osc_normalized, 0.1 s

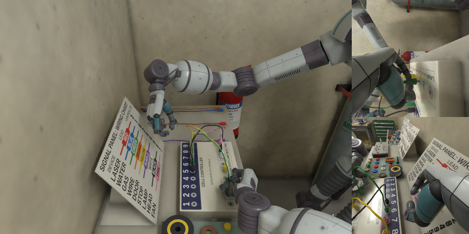R 772 -6 176, -42 21 -88, 46 89 0, 8, tips 24 38 133, 26 79 136, 9 54 93. L 562 140 69, 53 -63 -56, 67 72 -18, 0, tips 24 -43 133, 28 -71 136, 9 -56 79. Base. Camera 703 747 761, 5 -83 -56, -100 -4 -3

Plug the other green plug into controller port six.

[0.000, 0.000, 0.000, 0.000, 0.000, 0.000, 0.86, 0.000, 0.000, 0.000, 0.000, 0.000, 0.000, 0.000, 0.000, 0.000, 0.000, -0.001, -0.004, 0.000, 0.000, 0.000, 1.00, 0.000, 0.000, 0.000, 0.000, 0.000, 0.000, 0.000, 0.000, 0.000, 0.000, 0.000, 0.000]
